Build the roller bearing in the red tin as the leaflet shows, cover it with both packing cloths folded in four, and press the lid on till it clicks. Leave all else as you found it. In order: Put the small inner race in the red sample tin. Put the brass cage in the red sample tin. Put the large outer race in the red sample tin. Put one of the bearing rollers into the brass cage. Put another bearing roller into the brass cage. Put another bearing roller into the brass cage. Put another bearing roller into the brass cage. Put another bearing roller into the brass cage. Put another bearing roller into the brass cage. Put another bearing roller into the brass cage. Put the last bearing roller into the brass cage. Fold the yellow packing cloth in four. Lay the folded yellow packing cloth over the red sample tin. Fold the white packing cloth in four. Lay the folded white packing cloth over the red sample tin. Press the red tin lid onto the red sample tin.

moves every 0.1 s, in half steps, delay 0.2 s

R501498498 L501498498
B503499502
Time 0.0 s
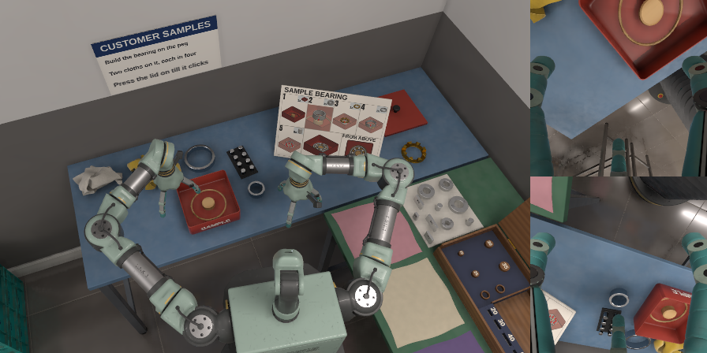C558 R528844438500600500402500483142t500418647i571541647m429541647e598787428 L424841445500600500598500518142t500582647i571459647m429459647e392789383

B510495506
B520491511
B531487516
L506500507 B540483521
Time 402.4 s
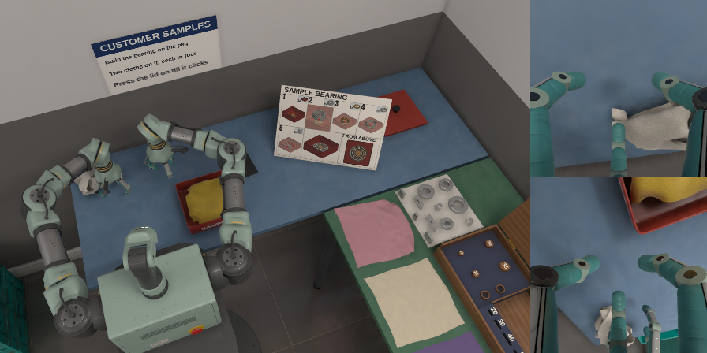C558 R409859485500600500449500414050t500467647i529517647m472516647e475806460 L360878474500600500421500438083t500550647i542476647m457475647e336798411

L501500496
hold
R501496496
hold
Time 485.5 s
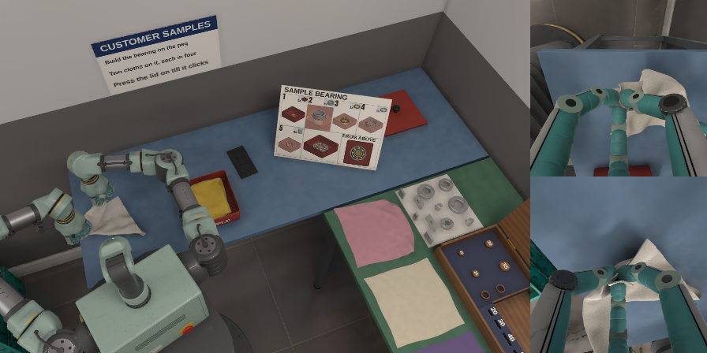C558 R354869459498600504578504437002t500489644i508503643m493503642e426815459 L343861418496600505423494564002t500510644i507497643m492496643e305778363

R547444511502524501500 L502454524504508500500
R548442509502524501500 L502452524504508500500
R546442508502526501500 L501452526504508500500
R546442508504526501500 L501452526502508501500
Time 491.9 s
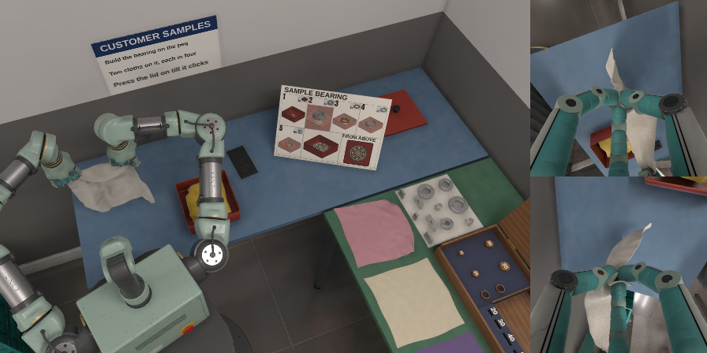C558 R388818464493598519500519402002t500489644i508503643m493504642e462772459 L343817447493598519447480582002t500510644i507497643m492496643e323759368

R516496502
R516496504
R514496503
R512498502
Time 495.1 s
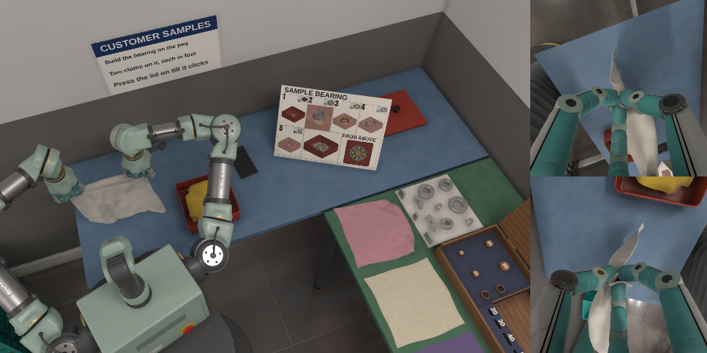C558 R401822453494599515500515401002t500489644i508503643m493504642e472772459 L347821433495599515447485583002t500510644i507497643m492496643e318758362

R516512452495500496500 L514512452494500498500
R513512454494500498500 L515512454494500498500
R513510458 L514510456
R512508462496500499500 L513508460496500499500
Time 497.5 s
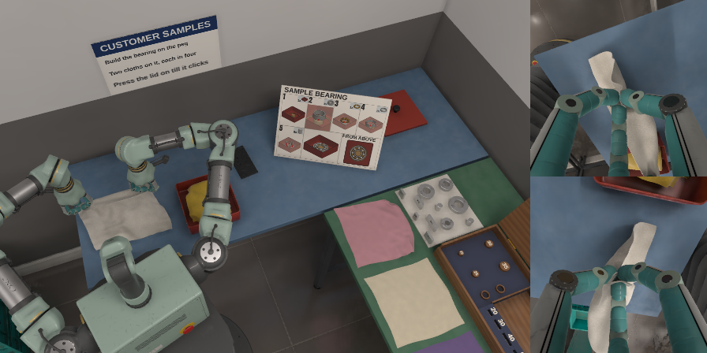C558 R399845455499600504500504400002t500489644i508503643m493504642e469789465 L346843435498600504446496584002t500510644i507497643m492496643e316772371

R484534543 L485536541
R485534541498500499500 L484536539498500499500
R484536539 L485536539
R485534535498500499500 L484536537498500499500
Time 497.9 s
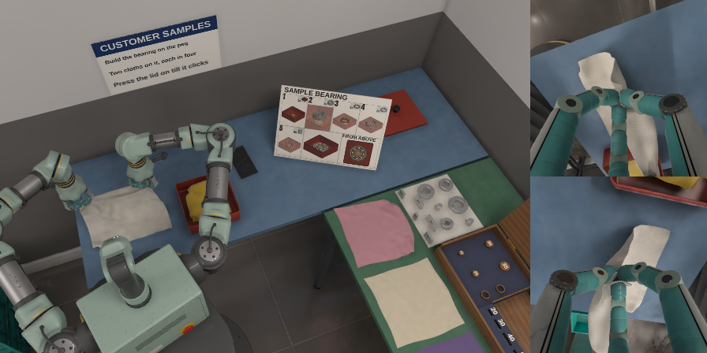C558 R397850462499600503501503400002t500489644i508503643m493504642e467793465 L344848442499600503446497584002t500510644i507497643m492496643e318776375

R486534533 L487534534
R488532532 L486532531
R489530530500500500500 L490530528500500500500
R490526526 L488526526498500499500
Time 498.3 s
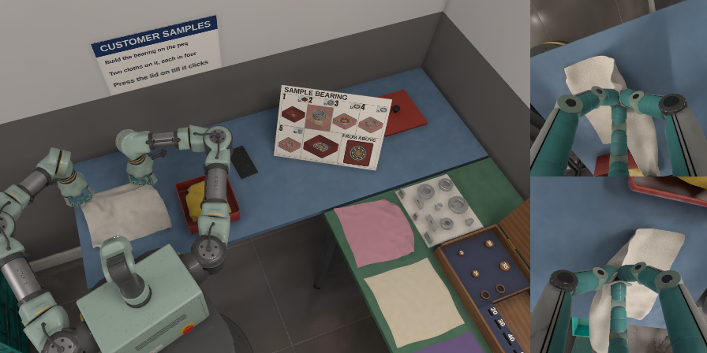C558 R394858469500600501501501400002t500489644i508503643m493504642e464800466 L341856449499600501447499585002t500510644i507497643m492496643e322784382

R492522523498500499500 L490522522
R493520519 L491518518
R493516514 L493516512
L497510508
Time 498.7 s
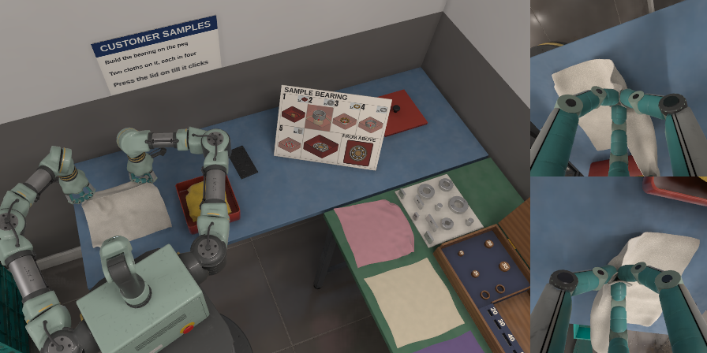C558 R392863474500600500501500400002t500489644i508503643m493504642e462803467 L339860454500600500447500585002t500510644i507497643m492496643e326788386

hold
hold
hold
R503496491 L502498490
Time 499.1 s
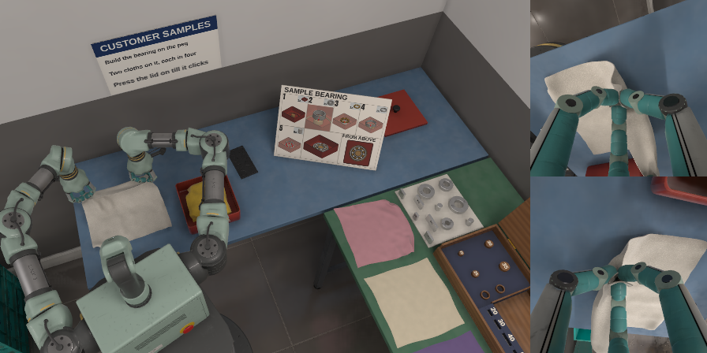C558 R391864476500600500501500400002t500489644i508503643m493504642e461804467 L338862456500600500447500585002t500510644i507497643m492496643e327790387

R506498485498500499500 L504500482498500499500
R508498477 L507500475
R510500474496502499500 L509500471496500499500
R512500468496500499500 L510502467497500497500
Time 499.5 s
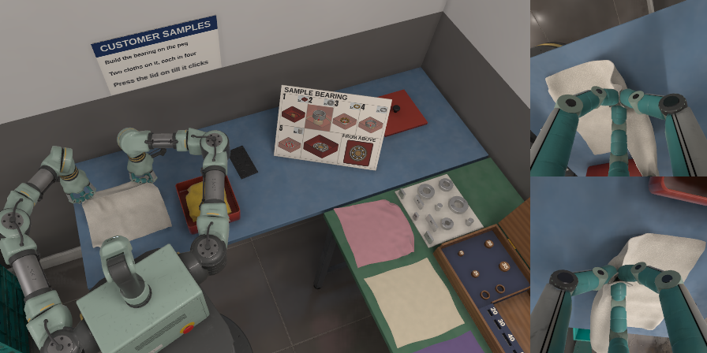C558 R392865474500600500501500400002t500489644i508503643m493504642e462804467 L339863454500600499447501585002t500510644i507497643m492496643e326790386

R511502464494500498500 L513506464495500496500
R513502460494500498500 L515508461494500498500
R513504460494500498500 L513510460494500498500
R513506458494500498500 L513510458494500498500
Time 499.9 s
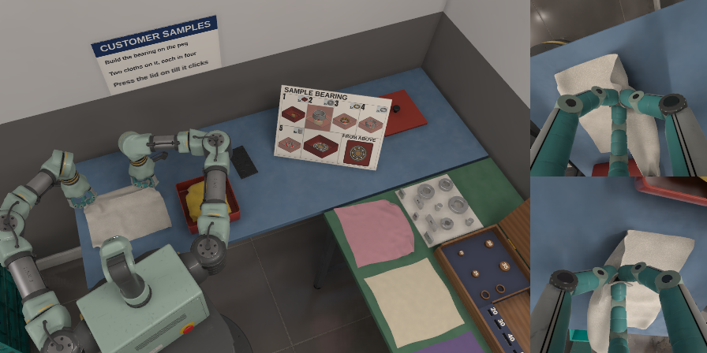C558 R394865470501600497501497400002t500489644i508503643m493504642e464804467 L341864450501600497447503584002t500510644i507497643m492496643e324789384

R515510459492500497500 L514514456492500497500
R514514456492500497500 L516516452492500497500
R516516457492500497500 L516520452492500497500
R516518457492500497500 L516522452492500497500
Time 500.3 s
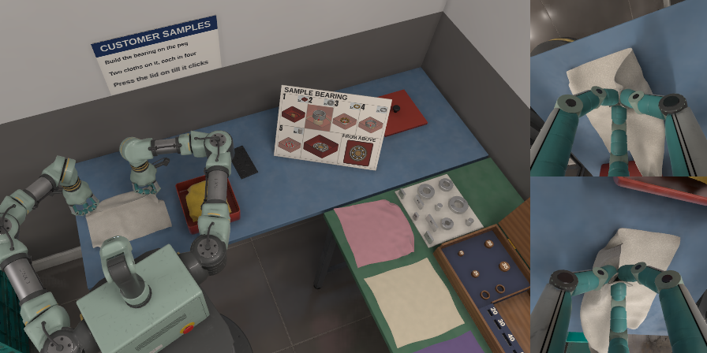C558 R397867462503600493501493400002t500489644i508503643m493504642e466805467 L344866442503600493447507584002t500510644i507497643m492496643e320789382

R516520457492500497500 L516524452492500497500
R514524456492500497500 L517526455492500497500
R513526458492500497500 L516528457492500497500
R513528460494500498500 L513528460492500497500
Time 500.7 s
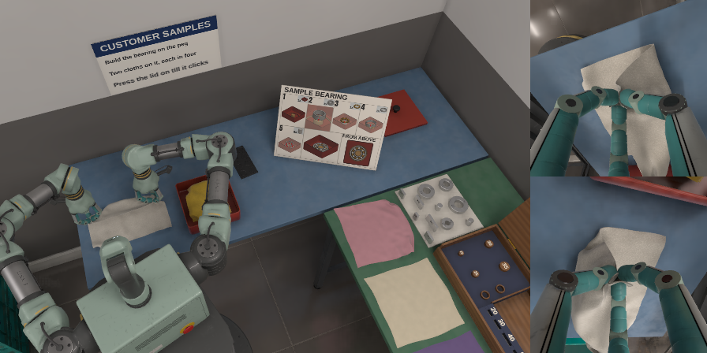C558 R399870456504599490500490401002t500489644i508503643m493504642e467806467 L346870436504599489447511584002t500510644i507497643m492496643e318790380

R513526464494500498500 L512528462
R513526466494500498500 L511528464494500498500
R512526468494500498500 L511528466494500498500
R509526469494500498500 L509528469494500498500
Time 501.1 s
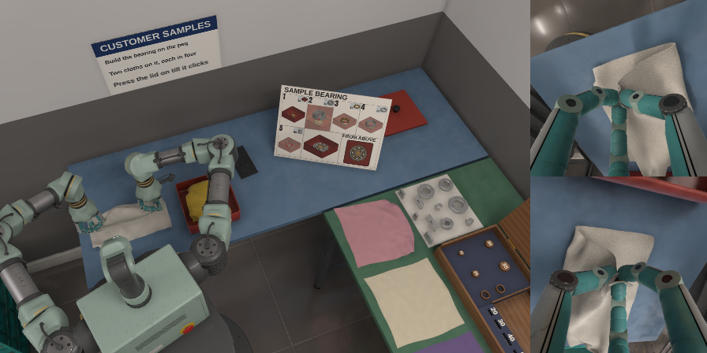C558 R402876449505599486500485401002t500489644i508503643m493504642e468810467 L349876429505599485447515583002t500510644i507497643m492496643e315793378

R509526471494500498500 L508528473494500498500
R507524475494500498500 L507524475
R506522479 L506522479496500499500e499514502
R505520481496500499500 L505518481497500497500e499512502
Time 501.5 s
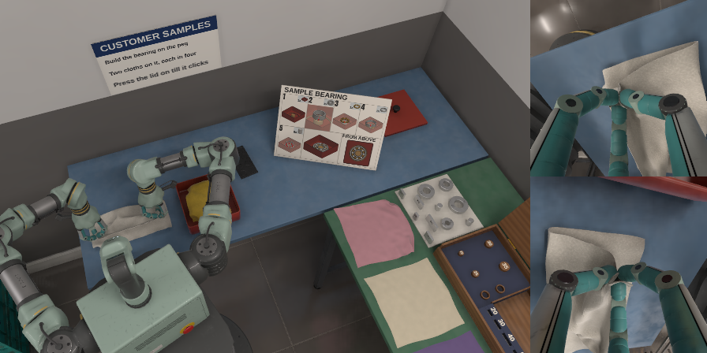C558 R403880445506598483500483402002t500489644i508503643m493504642e468813467 L350880425506598482447518583002t500510644i507497643m492496643e314795378

R504516484 L506516485
L504510489
R502502494
hold
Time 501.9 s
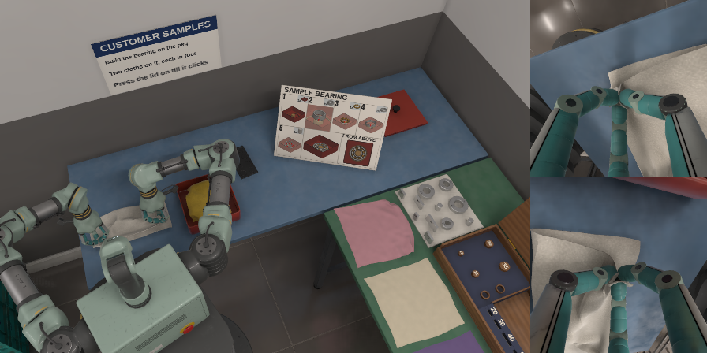C558 R404884442507598480500480402002t500489644i508503643m493504642e468816466 L351884422508598481447520583002t500510644i507497643m492496643e313797378

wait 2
R501502496 L500500496
R504506495 L498504495
R505508493 L498508493
R505508493 L498510493i483509488m517509489
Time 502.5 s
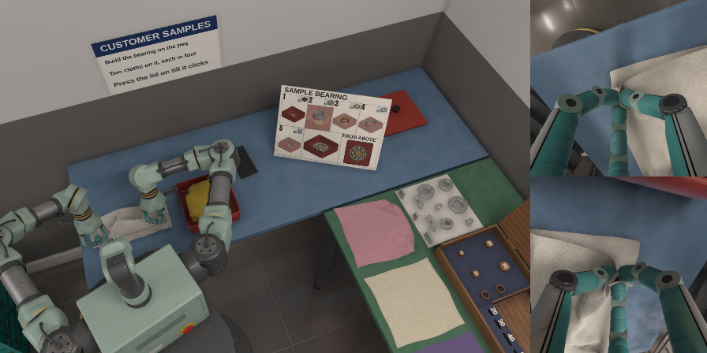C558 R404884442507598481500480402002t500489644i508503643m493504642e468816466 L351884422508598481447520583002t500510644i507497643m492496643e313797378

R504504495t500509495i488495493m510494495 Lt500492496i488506493m512506493
Rt500498500i500502500m498501501 Lt500502501i500499500m500499500
Rt500486502i513509503m486509504 L499498497t500515503i514491503m487492503
R501496496t500491503i510507504m489507505 L499496497t500509502i510493503m491494503
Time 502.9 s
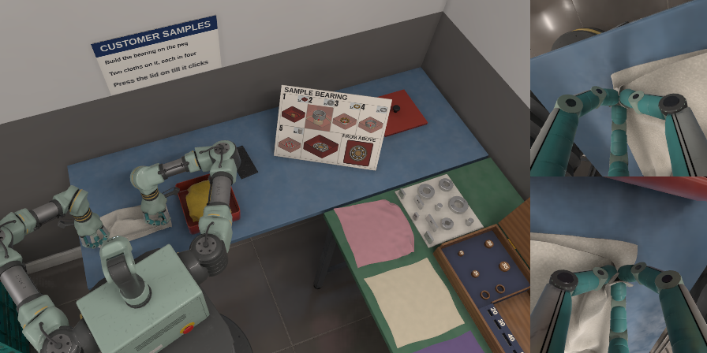C558 R405886442507598481500480402002t500489644i508503643m493504642e469817466 L351886421508598481447520582003t500510644i508497643m492496643e313799378

R500494496t500485502i516510503m484510504 L499494497t500515502i515490503m485491503
R499490497t500495500i506504501m494504501 L499492497t500504500i505497501m495497501
R499486497t500489500i510506500m490506500 L501486498t500510500i509495500m490494500
R499480497t500490500i509505500m491505500 L501480498t500511500i510495500m490494500
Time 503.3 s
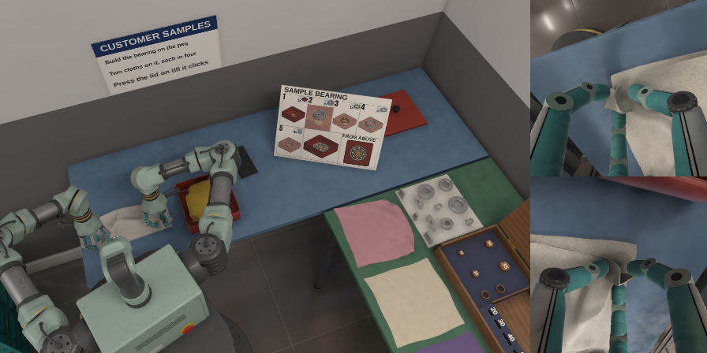C558 R405886442507598481500480402033t500475647i521512647m479512647e469817466 L351886421508598481447520582032t500525647i521488647m479488647e313798378

R501468498 L501466498i509495500
R501456498 L499454497t500505500m495497500
R501444498 L500444496
R501438496 L500438496
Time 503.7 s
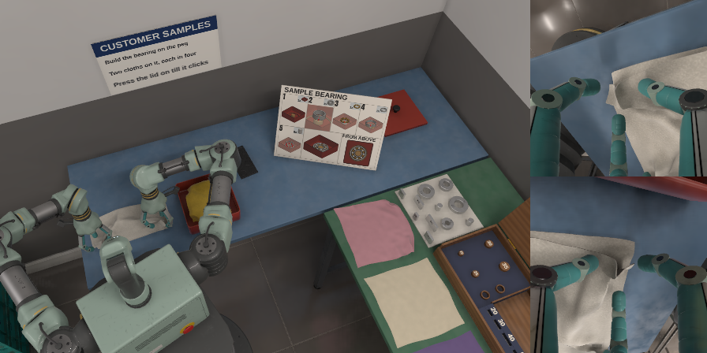C558 R405882442507598481500481402054t500464647i530517647m470518647e469814466 L351882421508598481447520583054t500536647i530483647m470482647e313795377

R501436496 L501438496
R501440496 L499440497
R499452497 L499452497
R499464497 L499464497
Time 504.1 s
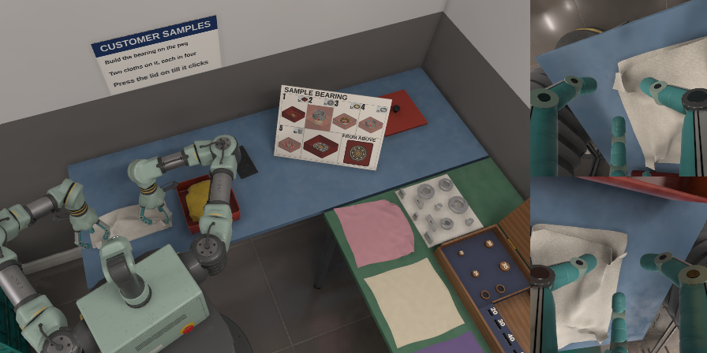C558 R405873442507598481500481402056t500464647i531518647m469518647e470807466 L351873421508598481447520583056t500536647i531482647m469482647e313789375

R499478497
L501490498
hold
hold
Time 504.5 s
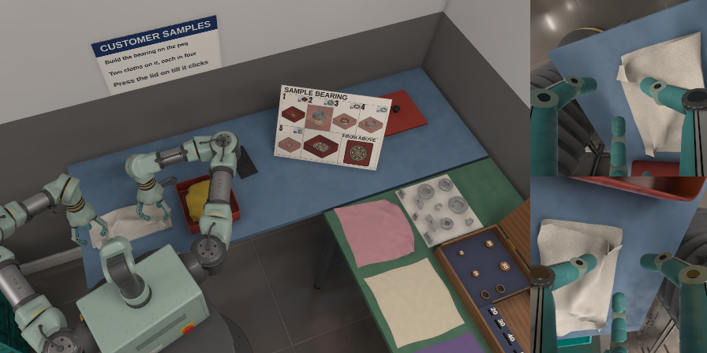C558 R405867442507598481500481402056t500464647i531518647m469518647e470804466 L351867421508598481447520583056t500536647i531482647m469482647e313786375

L500496496
hold
R496498500 L500496496499498502500
R488498504502498501500 L500498494501492503500
R478498509504494501500 L501498492503486503500
R470498512506492502500 L500498489503480503500
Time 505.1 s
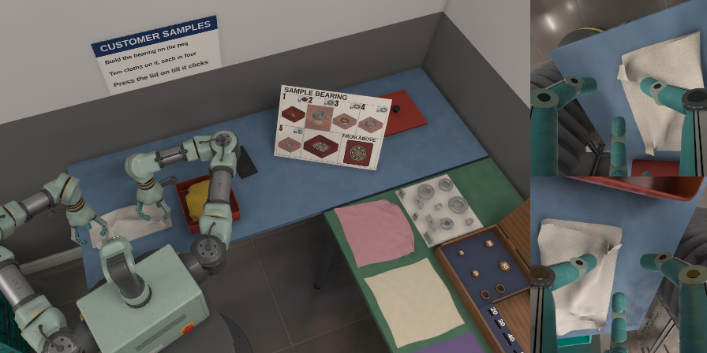C558 R405867442507598481500480402056t500464647i531518647m469518647e469804466 L351867421507598481447520582056t500536647i531482647m469482647e313786375

R463500514506490502500 L500496489505476504500
R458502516506490502500 L500496487505474504500
R455506517507488505500t500501500i499500500m500499500 L500498487507470505500t500499500i499500500m501500500
R452508521507486505500 L499498485507468505500
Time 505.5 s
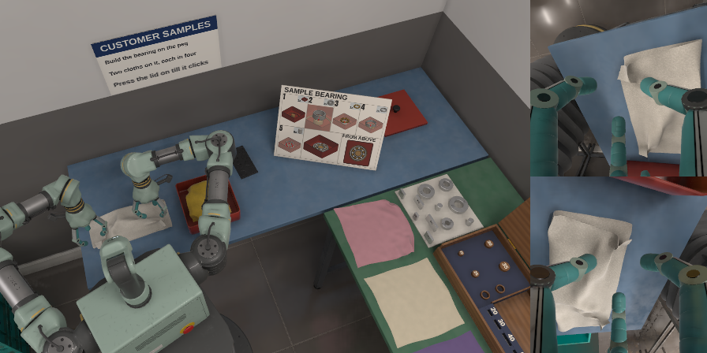C558 R400867444507598483505483402056t500464647i531518647m469518647e464804467 L351867420507598483437518576056t500536647i531482647m469482647e311786373

R447510521509484505500t500502500i496498499m504498499 L499498487506466507500t500497499i496502499m503502499
R446510520509484505500t500501500i499500500m501500500 L500496487506464507500t500499500i499501500m501501500
R444512518509484505500 L500496487506462507500
R445514516509486505500 L500498489508462507500
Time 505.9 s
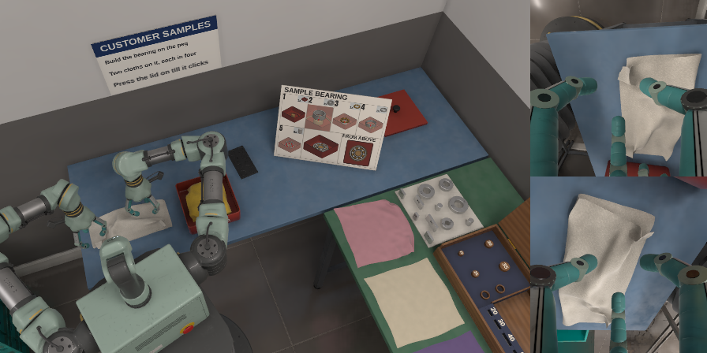C558 R393869448506599487512486402054t500465647i530517647m470517647e459806467 L351867418507599488426513566054t500535646i530482647m470482646e309785371

R446516514509486505500i501500500 L500498489508464507500
R448518513509486505500 L500500489508464507500
R451522512509486505500 L499500491506466507500
R453524510509486505500 L499502491507466505500
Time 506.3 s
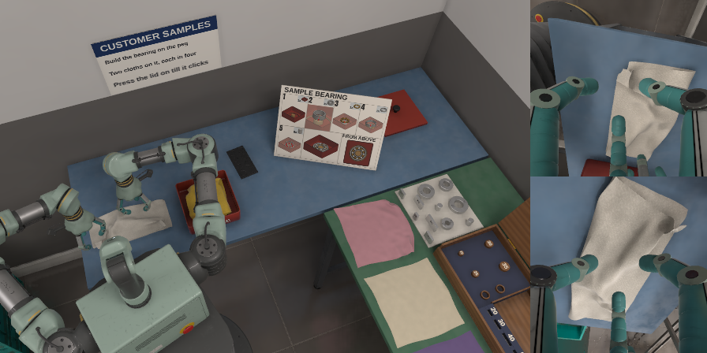C558 R383872451504600492521491403053t500465646i530518647m470517647e451809466 L351867417505600493413508548053t500534647i530483647m470483646e307785368

R459526508509486505500t500501500i499499500m501500500 L498500493505470504500t500499500i499500500m501500500
R461524507507488505500 L498502493505472504500
R468522505507490505500 L498500493505476504500
R473518503505492504500 L500502494505480504500
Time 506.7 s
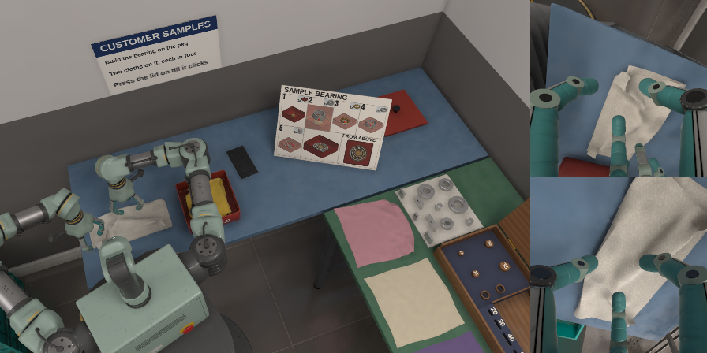C558 R374877454502600497530497405052t500466646i530517647m470517647e443814465 L350868416502600498404503529052t500534647i529483647m470483646e306785367

R483512500504494501500 L500500496503486503500
hold
L501498498
R501498498
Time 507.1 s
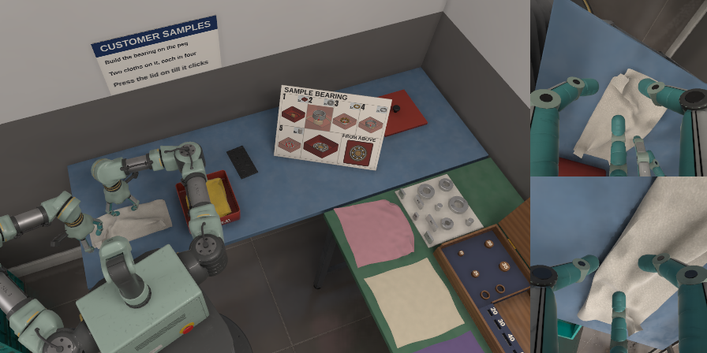C558 R370880455500600500534500406051t500466646i529517647m471517647e439816464 L350868416500600500402500518051t500533647i529483647m471483646e306785366

R501498498
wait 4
L503498499
hold
hold
R501500498
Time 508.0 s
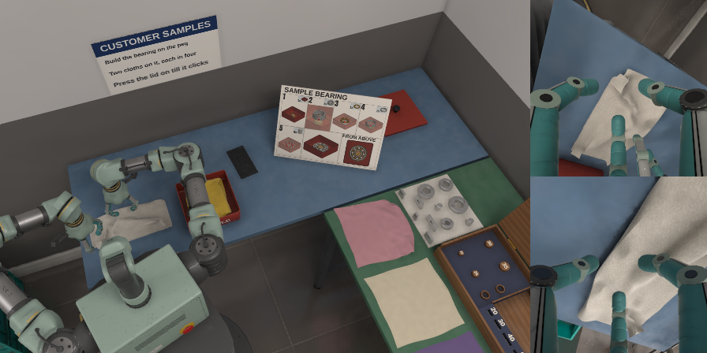C558 R370880455501600500535500406051t500466646i529516647m471517647e439816464 L350868416500600500401500517051t500533647i529483647m471483646e306785366

R501504498 L501498498
R503512497
R503520497
R504524495
R504524495
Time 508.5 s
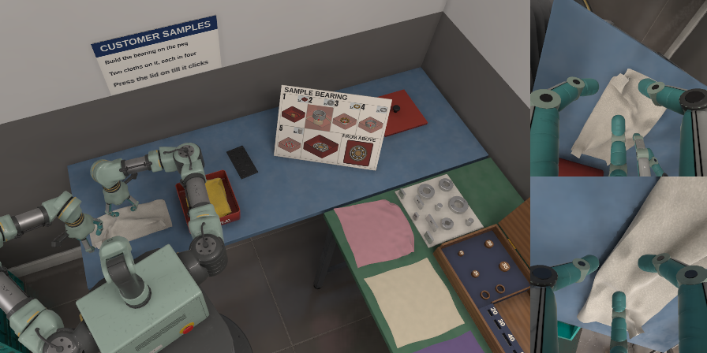C558 R370882454501600500535500406051t500466646i529516647m471517647e439818463 L350868416500600500401500517051t500533647i529483647m471483646e306785367

R502520494
R501514496
hold
hold
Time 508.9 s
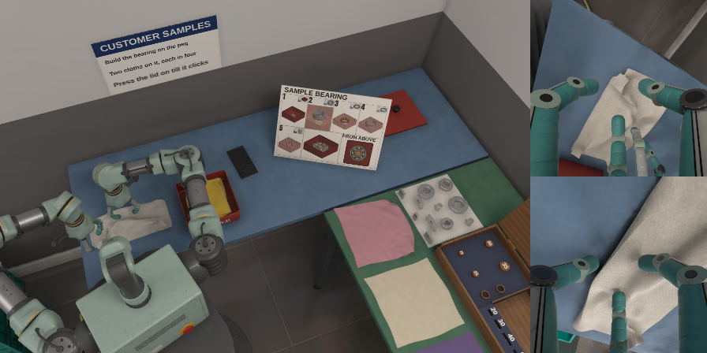C558 R370885454501600500535500406051t500466646i529516647m471517647e440820463 L350868416500600500401500517051t500533647i529483647m471483646e306785367

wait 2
R501500498
R501504498
R501508498
R501508498
